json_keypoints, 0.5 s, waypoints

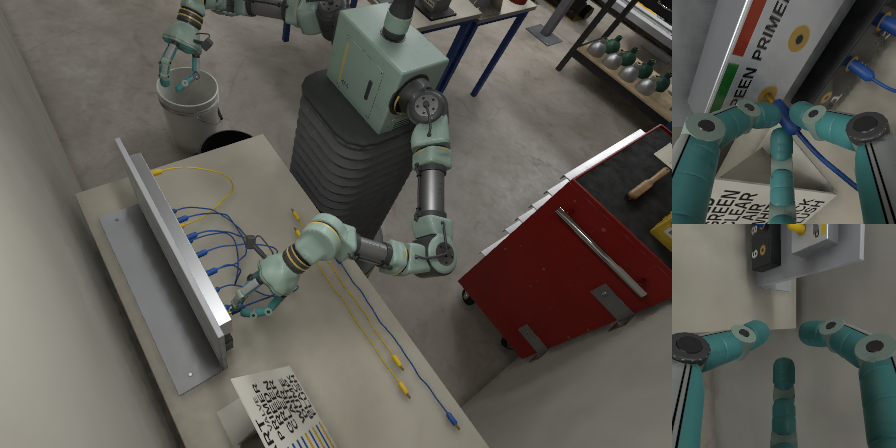R 544 -215 294, 59 47 -66, 80 -45 40, 26, tips 0 -21 147, 18 11 146, -18 11 146. L 646 373 195, 75 -2 -66, -36 -86 -37, 11, tips 0 14 146, 10 -6 145, -12 -9 146. Base. Camera 787 646 1018, -44 -35 -83, -81 55 20
{"right": {"points": [473.2, -270.8, 372.3, 525.8, -204.3, 284.3, 562.9, -225.0, 303.0], "thumb": [0.0, -21.3, 146.6], "index": [18.2, 10.8, 146.4], "middle": [-18.4, 10.6, 146.3]}, "left": {"points": [556.8, 375.3, 274.9, 640.9, 359.5, 189.4, 652.0, 386.1, 201.0], "thumb": [0.0, 13.6, 146.1], "index": [10.2, -5.8, 144.8], "middle": [-12.0, -9.2, 146.3]}, "base": [0.0, 0.0, 0.000]}

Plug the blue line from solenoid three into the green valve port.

{"right": {"points": [473.4, -271.0, 372.2, 525.8, -204.3, 284.2, 563.0, -225.1, 302.9], "thumb": [0.0, -20.9, 146.8], "index": [17.9, 10.4, 146.4], "middle": [-18.5, 10.4, 146.6]}, "left": {"points": [561.3, 375.7, 275.0, 647.2, 363.7, 191.5, 654.5, 380.7, 198.9], "thumb": [0.0, 10.5, 144.6], "index": [10.4, -5.8, 144.8], "middle": [-10.0, -4.2, 145.3]}, "base": [0.0, -0.6, 0.000]}
